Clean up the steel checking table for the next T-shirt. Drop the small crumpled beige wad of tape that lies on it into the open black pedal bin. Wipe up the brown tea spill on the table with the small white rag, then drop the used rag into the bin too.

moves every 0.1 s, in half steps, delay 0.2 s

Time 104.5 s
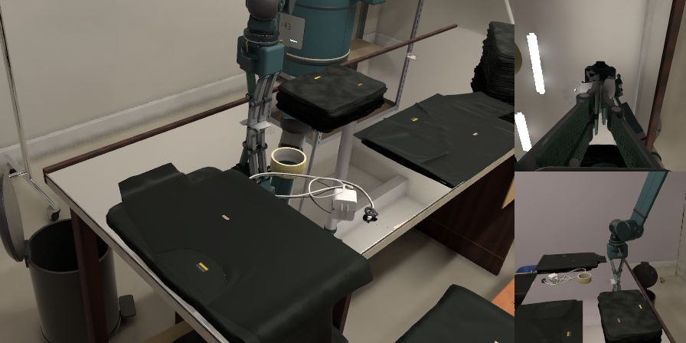C534 R510673580500600500431500572002e533475664

R495504503
R495504503
R495502503
R496502505
R496504505
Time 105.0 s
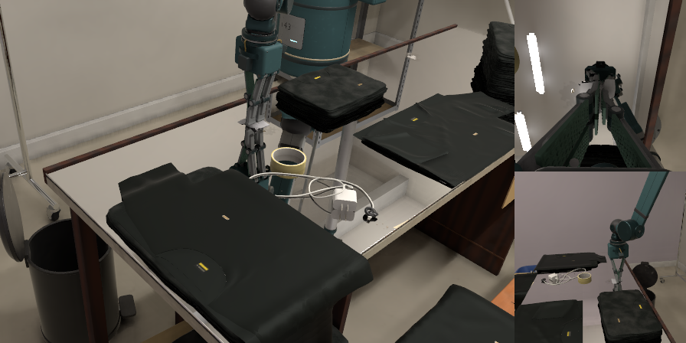C534 R509673581500600500431500572002e533475664

R495502503
R495502503
R495502503
R495500503
R495502503
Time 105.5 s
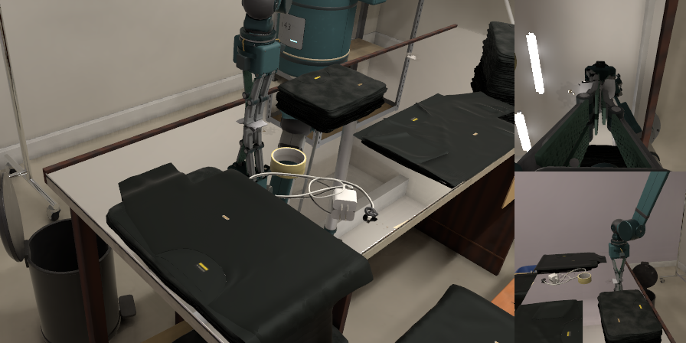C534 R508673581500600500431500572002e532475664

R495502503
R494502502
hold
R496502501
hold
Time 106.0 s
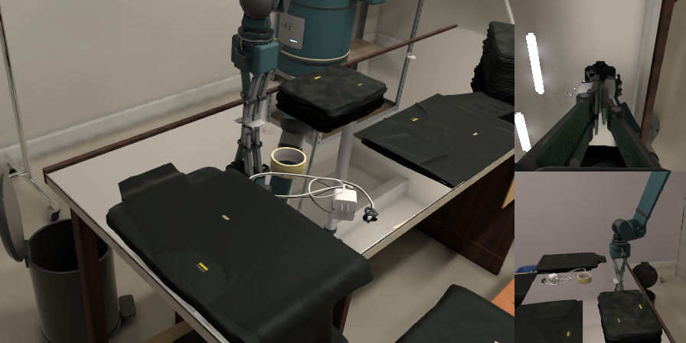C534 R507673582500600500431500572002e531475664

hold
hold
hold
R499504498
R499504496
